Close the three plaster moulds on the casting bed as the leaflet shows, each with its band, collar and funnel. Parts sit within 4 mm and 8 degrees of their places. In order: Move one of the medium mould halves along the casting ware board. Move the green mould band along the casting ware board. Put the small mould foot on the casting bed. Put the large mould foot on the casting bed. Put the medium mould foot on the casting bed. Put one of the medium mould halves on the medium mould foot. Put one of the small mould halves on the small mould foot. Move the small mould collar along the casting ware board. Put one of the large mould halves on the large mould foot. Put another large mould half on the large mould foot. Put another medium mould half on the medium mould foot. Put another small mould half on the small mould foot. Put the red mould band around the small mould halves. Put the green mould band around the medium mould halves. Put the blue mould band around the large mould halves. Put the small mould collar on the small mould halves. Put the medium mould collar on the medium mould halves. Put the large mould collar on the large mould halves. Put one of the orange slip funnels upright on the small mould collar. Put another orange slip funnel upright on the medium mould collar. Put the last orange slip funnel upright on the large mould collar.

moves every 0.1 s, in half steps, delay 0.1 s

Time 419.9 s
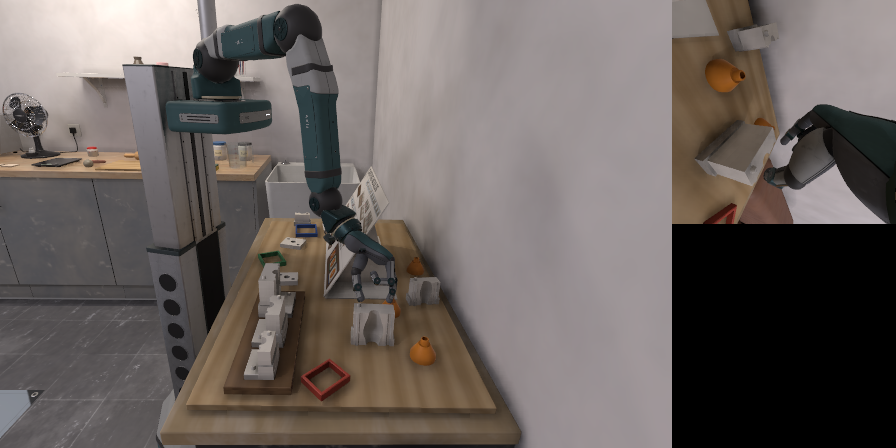C521 R523601409497575434600500495030t515516625i515578626m506544574e480474456

R496524501t501479499
R496528501
R499526501t500495499
R500520500i500501500
R500514500
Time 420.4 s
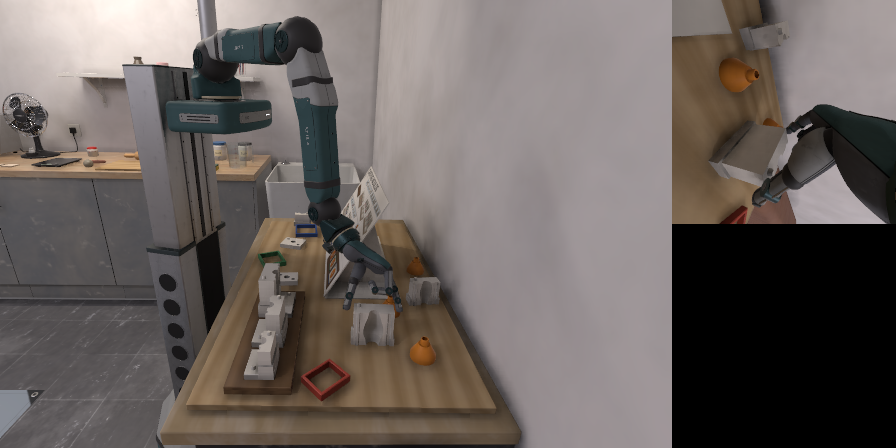C521 R522608409497575434600500495066t515491624i516602625m506544574e480479456

hold
hold
hold
R500502500t500507501i500493501
R500504500
Rt500506500i500496500
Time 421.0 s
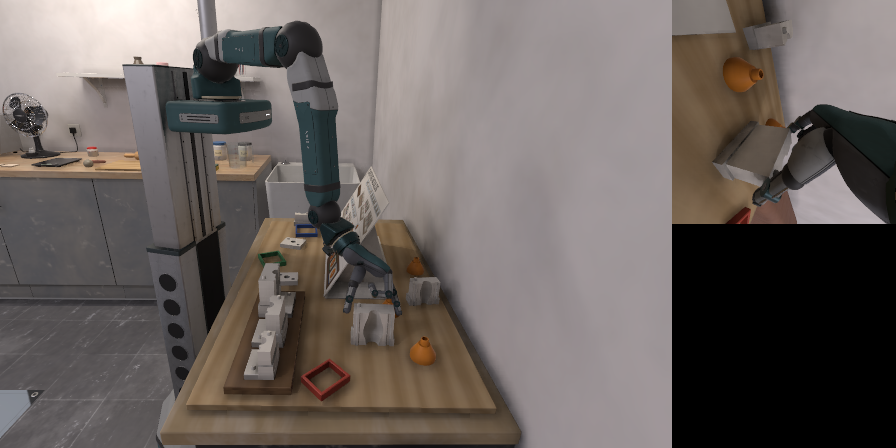C521 R522609409497575434600500495062t515494624i516599625m506544574e481481456

Rt500504500i500502500
R499500501t500503500
Rt500504500
Rt500504500
Rt499500500i500498501
Rt500504501i500493502m500500499
Rt500508501i500489502m500500497
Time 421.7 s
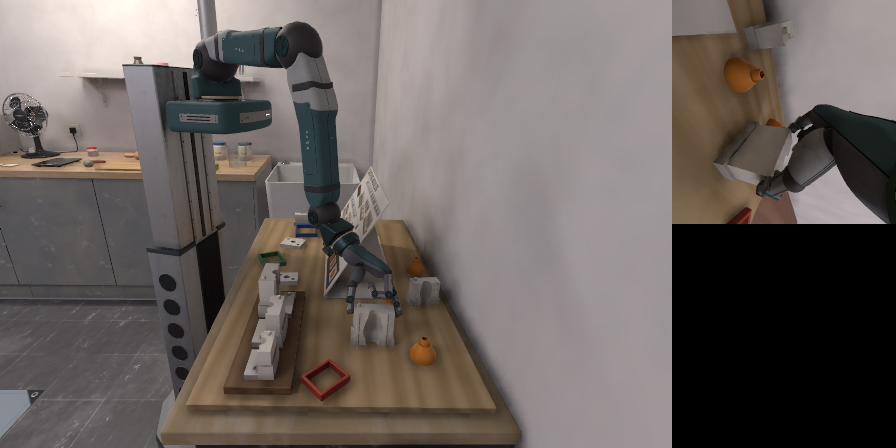C521 R522609409497575434600500495057t515500624i515601625m506544574e481481456

Rt500511501i500487503
Rm500500497
Ri501491502m500500497
Rm500500497
Rm500500497
hold
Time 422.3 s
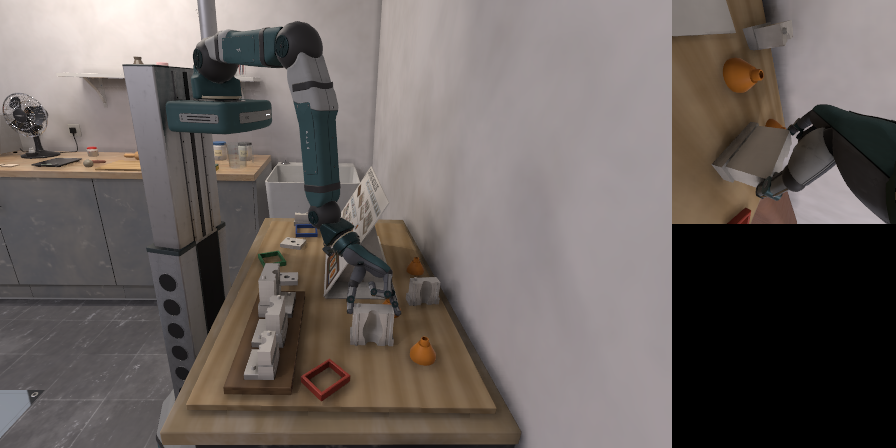C521 R522609409497575434600499495057t515499625i515598626m506544569e481481456

Rt501512501m500500497
hold
hold
Rm500501497
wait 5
R497502497507504502500t501510501i501494501
R499500496514510500500t500509501i500495501
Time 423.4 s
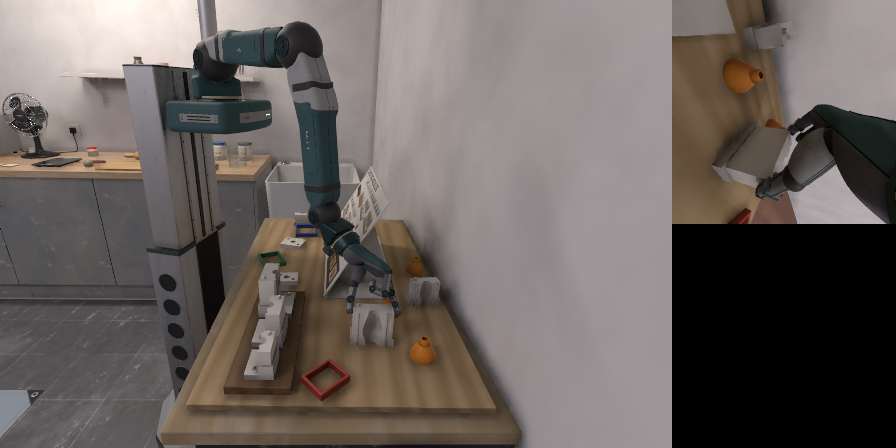C521 R522609409497575434600499495057t515499625i515598626m507545563e481481456

R499500496521516499500t501508501i501496501
R500498494526520498500t501507501i500497501m500500501
R500498492530524496500t502507501m500500502
R500498492528526495500i500498500m500500503
R500498492527526493500
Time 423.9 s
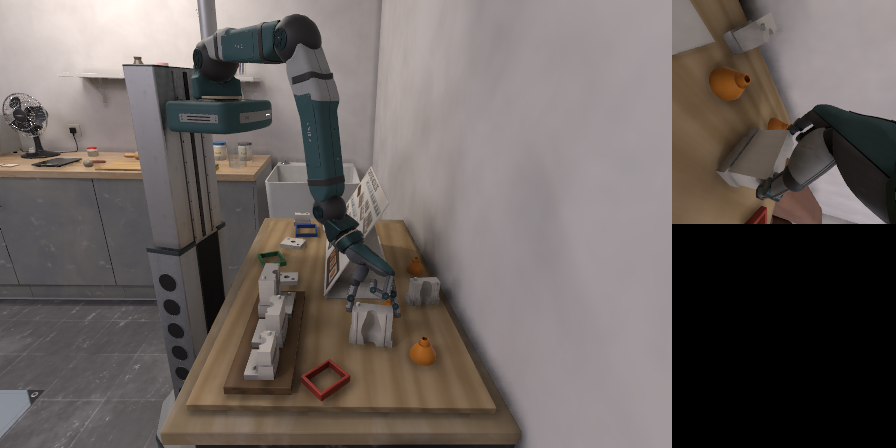C521 R522609409491586450598500481058t514498625i515598626m507545564e480478455

R502498493526528492500t502505500m500499502
R500498494526528492500
R499498496524530491500i499498500
R499498496523530489500t502507501m500500501
R497498494520530489500
